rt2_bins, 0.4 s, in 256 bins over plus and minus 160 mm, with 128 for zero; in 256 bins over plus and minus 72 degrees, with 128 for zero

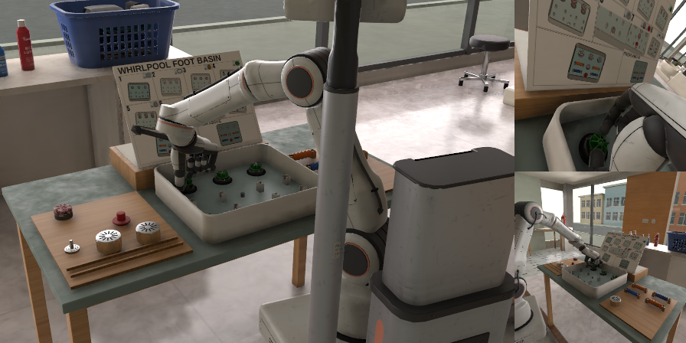R 650 217 30, 11 2 -99, 79 -61 8, 14, tips 25 41 155, 25 89 157, 9 64 89, -14 61 79, -31 60 72. Base. Camera -795 582 754, 84 -34 -42, -36 -93 2

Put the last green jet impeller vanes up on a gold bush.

0 128 128 126 128 128 128 255 128 126 129 128 130 128 128 128 128 128 128 128 128 128 128 128 128 128
